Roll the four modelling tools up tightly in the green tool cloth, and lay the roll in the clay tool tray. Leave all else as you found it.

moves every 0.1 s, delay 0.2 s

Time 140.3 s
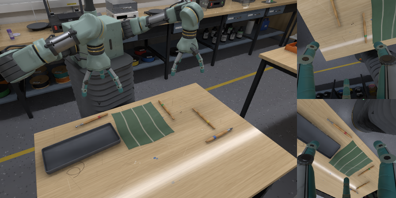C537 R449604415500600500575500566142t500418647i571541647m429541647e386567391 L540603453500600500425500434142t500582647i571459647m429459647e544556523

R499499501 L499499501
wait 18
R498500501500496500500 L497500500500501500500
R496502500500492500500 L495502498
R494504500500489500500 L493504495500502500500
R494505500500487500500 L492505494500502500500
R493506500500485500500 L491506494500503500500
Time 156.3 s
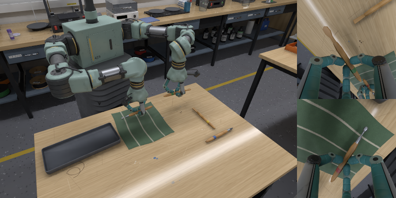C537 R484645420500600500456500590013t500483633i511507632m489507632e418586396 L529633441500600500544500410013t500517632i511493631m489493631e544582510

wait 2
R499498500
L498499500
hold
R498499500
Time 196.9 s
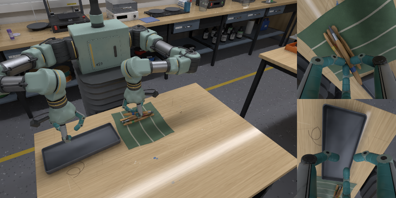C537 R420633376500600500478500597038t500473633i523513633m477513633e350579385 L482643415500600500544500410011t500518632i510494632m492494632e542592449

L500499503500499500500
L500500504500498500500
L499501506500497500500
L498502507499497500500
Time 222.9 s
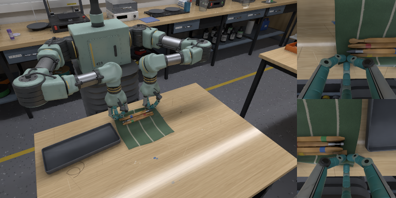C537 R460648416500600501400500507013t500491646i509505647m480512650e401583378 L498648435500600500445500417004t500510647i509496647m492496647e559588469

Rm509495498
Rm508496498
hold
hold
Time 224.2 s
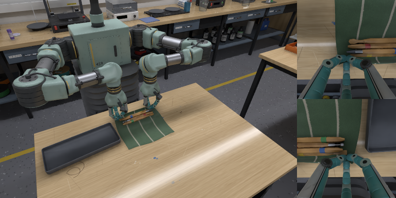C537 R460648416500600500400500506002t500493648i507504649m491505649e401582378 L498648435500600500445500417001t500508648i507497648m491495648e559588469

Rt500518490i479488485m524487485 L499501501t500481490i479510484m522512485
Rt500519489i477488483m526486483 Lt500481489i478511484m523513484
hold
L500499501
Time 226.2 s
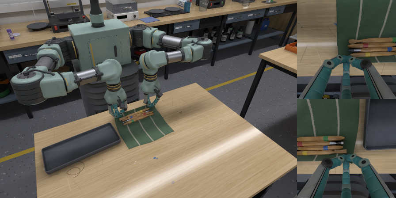C537 R460644416500600500400500506000t500493648i506502647m491504648e401580378 L498644435500600500445500417000t500507647i505498647m492494647e559585469

hold
hold
hold
hold
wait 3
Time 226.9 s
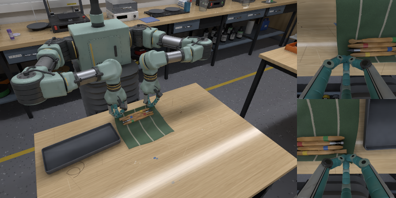C537 R460644416500600500400500506000t500493648i506502647m491504648e401580378 L498645435500600500445500417000t500507647i505498647m492494647e559585469

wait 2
R500496500501500501500 L500497499501500500500
R500494499503500501500 L501494498503500501500
R501493498504500502500 L501493496504500502500
R501494496504500502500 L501493496504500502500
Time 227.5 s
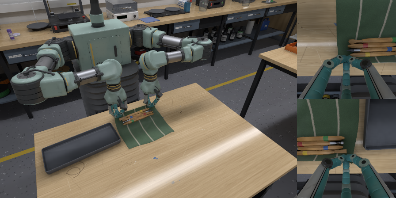C537 R460643416500600502400499506000t500493648i506502647m491504648e401579378 L499644434499600502445501417000t500507647i506498647m492494647e559585469

R502494496504500502500 L502494496504500502500
R502495495505500502500 L502495496505500502500
R502495495505500502500 L502495495505500503500
R503496494505500502500 L502495494505500503500
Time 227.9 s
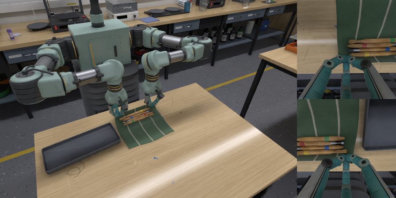C537 R461642414497600508400496506000t500493648i506502647m491504648e400579378 L499642433497600507445504417000t500507647i505498647m492494647e559584468

R503496494505500502500 L503496494505500502500
R502497494505500503500 L503497494505500502500
R502498494505500503500 L503498494504500502500
R502499494504500503500 L502498494504500502500
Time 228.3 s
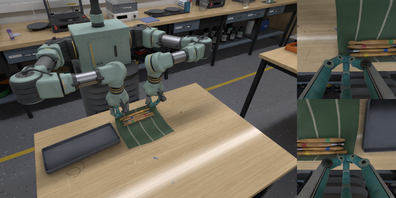C537 R462641412494599514400493505000t500493648i506502647m491504648e401579378 L500641430493599514445508417000t500507647i505498647m492494647e558583467

R503499494504500502500 L502499494505500502500
R503499494505500502500 L503499494505500502500
R502499494505500502500 L503499494505500503500
R502499494505500502500 L503499494505500503500
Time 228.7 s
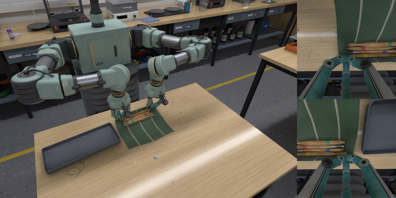C537 R464640409490597520401489505000t500493648i506502647m491504648e402579378 L501641428490597520444512418000t500507647i505498647m492494647e557583466

R503499494505500502500 L503499494505500502500
R503500494504500502500 L503499495504500502500
R501499497503500502500 L501498497
R500499499
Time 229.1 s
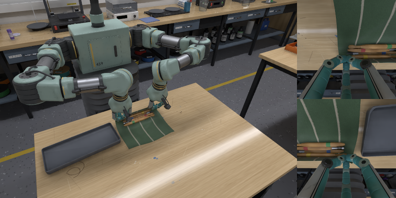C537 R465641407488596527401486504000t500493648i506502647m491504648e403580379 L503641425487596526444515419000t500507647i505498647m492494647e555583464

hold
L500499501
hold
hold
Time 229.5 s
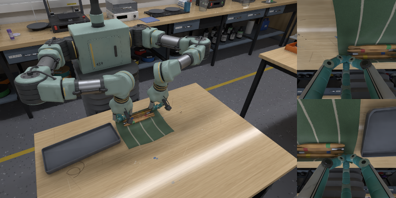C537 R465641406487595528401485504000t500493648i506502647m491504648e403580379 L503641425486595527444515419000t500507647i505498647m492494647e555583464

L499499501501500500500
R500499500501500501500 L500499499502500501500
R501499497503500502500 L501499497504500502500
R502499495506500503500 L502500495505500502500
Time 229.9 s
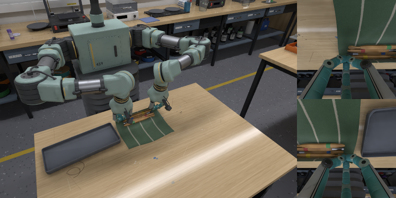C537 R465641406486595528401485503000t500493648i506502647m491504648e404580379 L503641425486595528444516419000t500507647i505498647m492494647e555583463

R502500494507500503500 L503500494506500503500
R502501494507500503500 L502500493507500503500
R502501494506500503500 L503500494507500503500
R503501494506500503500 L502501494507501503500
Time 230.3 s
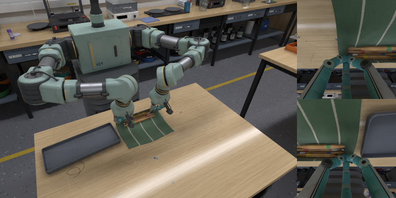C537 R466641404483592536402481502000t500493648i506502647m491504648e406580379 L504641423482592535443520420000t500507647i505498647m492494647e553583461

R503501495507500503500 L502501495506500503500
R502502495507500503500 L502502495506500503500
R502502495506500503500 L502502495506500503500
R502503495506500504500 L503503495507500503500
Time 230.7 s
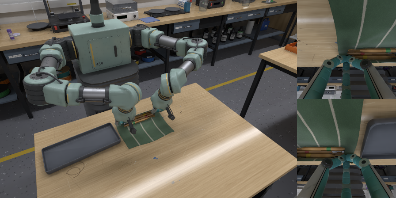C537 R467642402479587544403477500000t500493648i506502647m491504648e410581380 L505642420479588543442524422000t500507647i505498647m492494647e550583457

R502503495506500504500 L503503495507500503500
R502503496505500503500 L502503496506500503500
R501501499503500501500
hold
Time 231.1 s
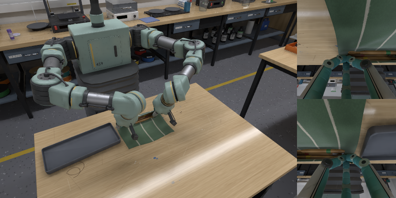C537 R468643400475583550404472498000t500493648i506502647m491504648e414583381 L506643418475583551441528425000t500507647i505498647m492494647e546583454

hold
hold
hold
R499499500
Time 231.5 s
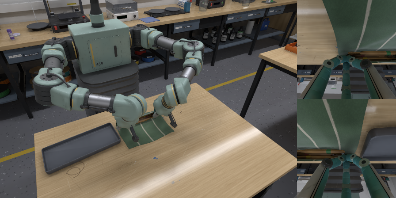C537 R468643400475582551404472498000t500493648i506502647m491504648e414583381 L506643418475582552441529425000t500507647i505498647m492494647e546583453

Ri477489484m525487483
R499498501t500510493i486494490m516491489
Rt500493498i503504497m500501496
Rt500480500i515511499m488508498
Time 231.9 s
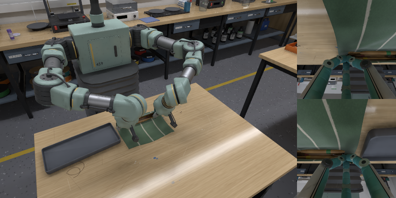C537 R468643400475582551404472498000t500493648i506502647m491504648e414583381 L506643418475582551441529425000t500507647i505498647m492494647e546583453

Rt500482500i517512500m486510499
Rt500486500i515510501m486509501
Rt500496500i507504501m493504501
Rm498501500
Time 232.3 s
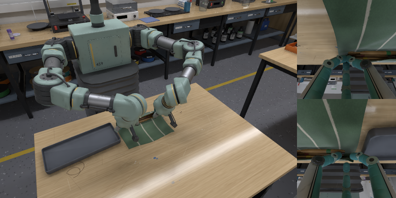C537 R468643400475582551404472498033t500474647i521512646m479512646e414583381 L506643418475582551441529425000t500507647i505498647m492494647e546583453

R499498501
hold
R499497500
R501497498498500499500
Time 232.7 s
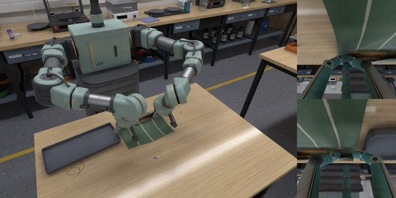C537 R468643400475582551404472498037t500474647i523513647m477513646e414583381 L506643418475582551441529425000t500507647i505498647m492494647e546583453

R502497496495500497500
R503497495493500496500
R502497495492500496500
R502497494492500496500
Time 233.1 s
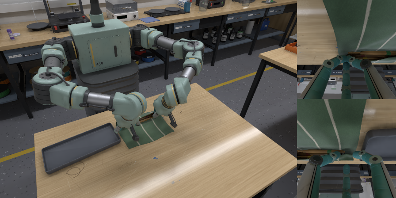C537 R469642398477585547403475499037t500474647i523513647m477513646e414581381 L506643418475582551441529425000t500507647i505498647m492494647e546583453

R502497494492500496500
R502497495492500496500
R503497495492500496500
R502496495492500496500
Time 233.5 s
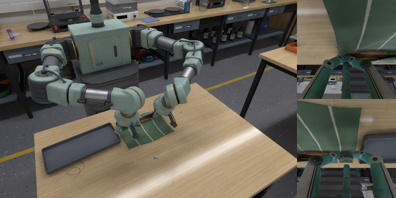C537 R471642395482591538402480502037t500474647i523513647m477513646e412579381 L506643418475582551441529425000t500507647i505498647m492494647e546583453

R502496495491500496500
R502496495491500496500
R502496495492500496500
hold
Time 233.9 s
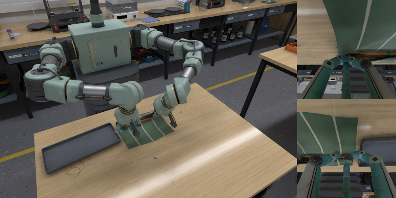C537 R472641393486595528401485503037t500474647i523513647m477513646e410577380 L506643418475582551441529425000t500507647i505498647m492494647e546583453

R500498499498500499500
hold
hold
hold
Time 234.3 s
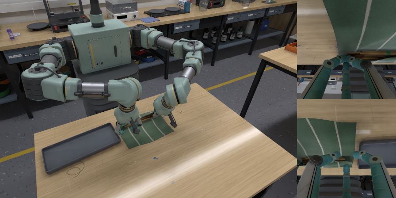C537 R472641391489597524401487504037t500474647i523513647m477513646e409577380 L506643418475582551441529425000t500507647i505498647m492494647e546583453

hold
L499498501t500486491i483509487m519512487
Lt500500496i497501494m505504494
L499498501t500514500i512492499m490495499
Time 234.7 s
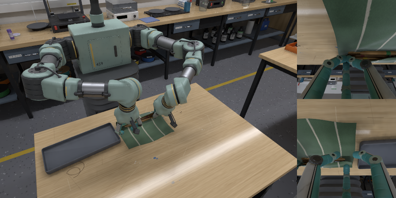C537 R472641391489596524401487504037t500474647i523513647m477513646e409577380 L506643418475582551441529425000t500507647i506498647m492494647e546583453

Lt500518500i516489500m486493500
Lt500517501i518487501m484491501
Lt500509500i510493501m491495501
Lt500503500i504498501m497498500
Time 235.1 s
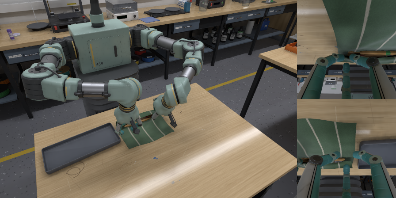C537 R472641391489596524401487504037t500474647i523513647m477513646e409577380 L506643418475582551441529425029t500523647i519489646m481489646e546583453

hold
L499498501i499501500
L500497501
L500497499498500499500
L501497497495500497500
L502497495492500496500
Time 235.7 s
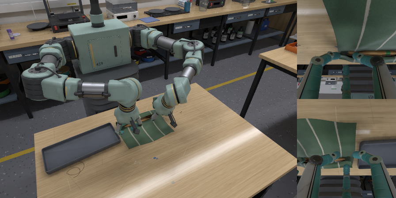C537 R472641391489596524401487504037t500474647i523513647m477513646e409577380 L506643418475582551441529425037t500527647i523487647m477487646e546583453

L503497495491500496500
L503497494491500496500
L503497494490500495500
L502496495490500495500
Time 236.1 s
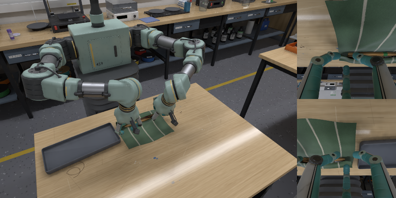C537 R472641391489596524401487504037t500474647i523513647m477513646e409577380 L508642416479588543442524422037t500527647i523487647m477487646e548581455

L502496495490500495500
L502495495490500495500
L502495495490500495500
L501495496492500496500
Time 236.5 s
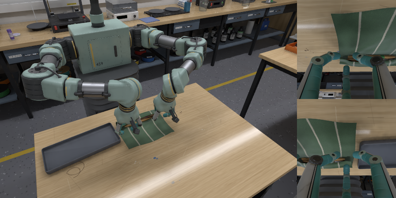C537 R472641391489596524401487504037t500474647i523513647m477513646e409577380 L509642413485594532443518420037t500527647i523487647m477487646e550580457

L500497498
hold
hold
R499497503499503500500t500495500i504502500m496502501 L501499502500497501500t500505500i504497500m496498500
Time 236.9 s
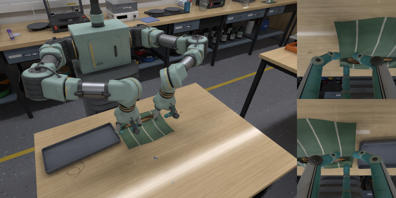C537 R472641391489596524401487504037t500474647i523513647m477513646e409577380 L510641411489597523444513418037t500527647i523487647m477487646e551579459

R499495504498505500500t500487500i511506500m488506501 L502498503500493501500t500513500i512493500m488493500
R499494505498507500500t500479500i518510500m482510501 L504497504500490501500t500521500i519489500m481490500
R499494506498507500500t500482500i517510500m483510500 L504497505500488501500t500521500i519489500m480489500
R499493507498509500500 L504497504500487502500
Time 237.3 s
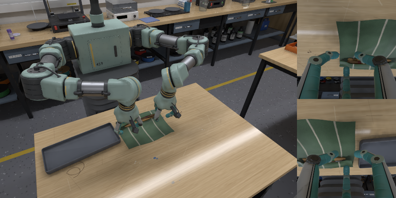C537 R472640392490597523401487510059t500461647i532518647m468518647e408576380 L511640411486596523450513414060t500539647i532481647m468481647e552580460

R499493507498509500500 L505497504501486502500i507496500
R500493508497510500500 L506497504501485502500
R500494508497511500500 L506497505501484502500
R501494509497511500500 L506497506500483502500
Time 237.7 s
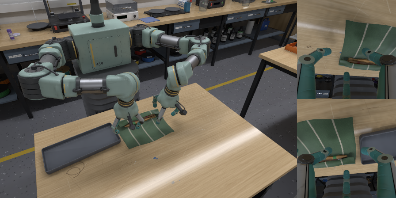C537 R472638394492598521403488521083t500451647i543525647m457525647e407576380 L513640413480596520466513407089t500552647i545474647m454474647e555582464

R502495510497512500500 L506497506501482502500
R503496511497512500500 L507497506501482502500e509513512
R504497511497512500500 L507498505501481502500e509513513
R505498510497512500500 L507499506500481502500
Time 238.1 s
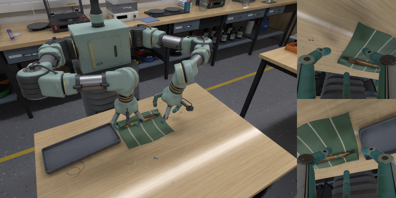C537 R474636398495598518408489537083t500451647i543525647m457525647e406576380 L515639414473595516488513402089t500553647i545474647m454474647e559585469

R506499511497513500500 L507499506501481502500
R506498511497513500500 L507498506501481502500
R506499511496513500500 L506499507501480502500
R506499510496513500500 L506500507500480502500
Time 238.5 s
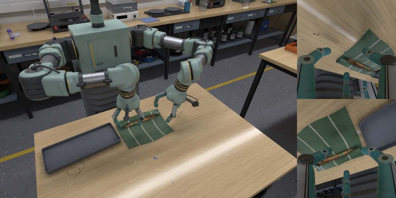C537 R476636401498599514415490552084t500451647i543525647m457525647e408576380 L518639416468594509512514402089t500553647i545474647m454474647e563589476

R506499511497513500500 L506500507500480503500
R506499510497513500500 L506500507501481503500
R505499509497513501500 L506500507501481502500
R505499509497512501500 L505501506501482502500
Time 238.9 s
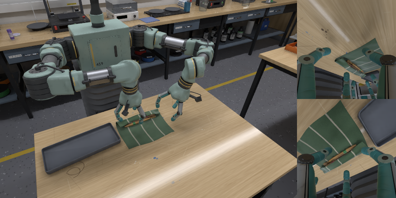C537 R479636405499599510425493566084t500451647i543525647m457525647e411577381 L521639418463593501537515408089t500553647i545474647m454474647e566593483

R505499509497512500500 L505501506501482502500
R505499509497512500500 L505501506501483502500
R504499508497511500500 L505501506500483502500
R504499508497510500500 L504501506500484502500
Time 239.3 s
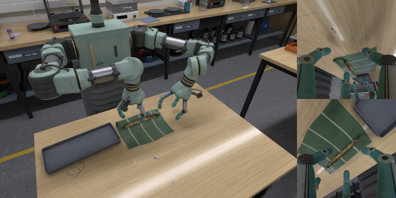C537 R481636408500600506437495577084t500451647i543525647m457525647e415577382 L523640420461592493557518420089t500553647i545474647m454474647e569596490

R504499508497510500500 L504500505500485502500
R504499508497509500500 L503500505501486501500
R503499507498509500500 L503500504501487501500
R502499506498507500500 L502500504500489501500
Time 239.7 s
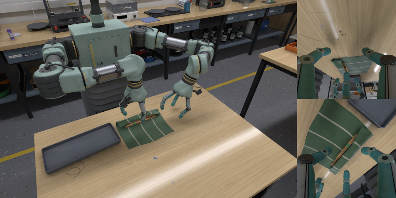C537 R483636411500600502448498585084t500451647i543525647m457525647e418577383 L525641422461591486571520433089t500553647i545474647m454474647e570598496

R502499505499506500500 L502499503500491501500
R501499504499504500500 L500499503500494501500
hold
L499499501
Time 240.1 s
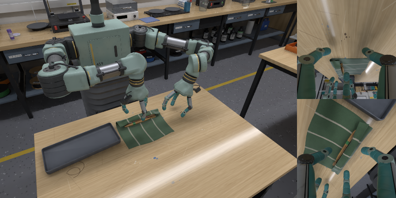C537 R485636412500600500455500589084t500451647i543525647m457525647e420577384 L526641423462591481579521442089t500553647i545474647m454474647e571600499

hold
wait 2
R498499501498500499500t500495500i503502500m496502500
R498499502496500497500t500487500i511506500m489506500
R498500503494500496500t500483500i514508500m486508500
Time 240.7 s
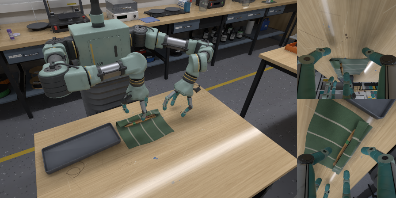C537 R485636413500600500455501589085t500450647i544525647m456525647e420577384 L526641423462590481579521443089t500553647i545474647m454474647e571600500

R498501504493500496500
R497502505492500496500t500494499
R497502505491500496500
R497503505491500496500
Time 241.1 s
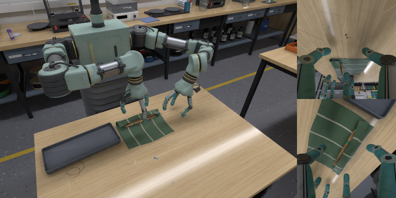C537 R484637413505599491456510589116t500433647i557533647m443533647e420577384 L526641423462591481579521443089t500553647i545474647m454474647e571600500

R497503504490500495500
R497504503490500495500
R498504502490500495500
R499504501490500495500
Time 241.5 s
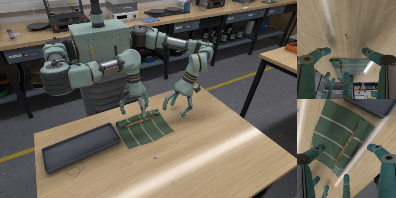C537 R484638414511597478457524587117t500433646i557533647m443533647e422575385 L526641423462590481579521443089t500553647i545474647m454474647e571600500

R499504501490500495500
R499504501491500495500
R498504500492500496500
R499503500
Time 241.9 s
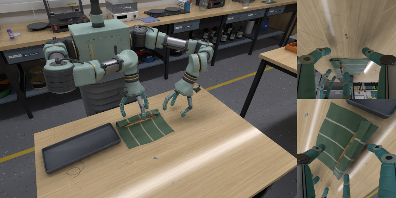C537 R484640414517593466459538583117t500433646i558533647m443533647e424574386 L526641423462590481579521443089t500553647i545474647m454474647e571600500

R499503500
R499502500
R499502499
hold
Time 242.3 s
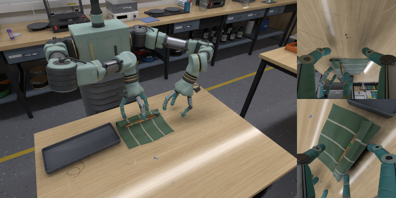C537 R484642414519591463459542581117t500433646i558533647m443533647e425574387 L526641423462591481579521443089t500553647i545474647m454474647e571600500

hold
R498499501
hold
hold
hold
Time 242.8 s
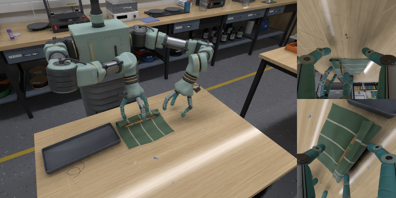C537 R484642414519591463459542581117t500433646i558533647m443533647e425575386 L526641423462590481579521443089t500553647i545474647m454474647e571600500

hold
R500498498
R501498496
R501497495
R501497496
R501496496
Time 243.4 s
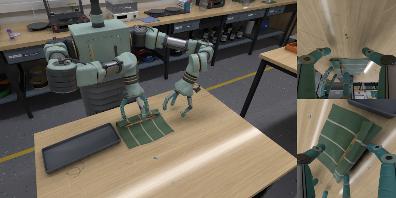C537 R485642413519591463459542581117t500433646i558533647m443533647e425575386 L526641423462591481579521443089t500553647i545474647m454474647e571600500

R501496496
R501495497
R500494497
R500494497
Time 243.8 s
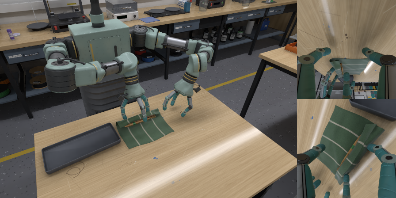C537 R486641411519591463459542581117t500433646i558533647m443533647e424574386 L526641423462591481579521443089t500553647i545474647m454474647e571600500

R500494497
R501495497
R501495496
R501496496
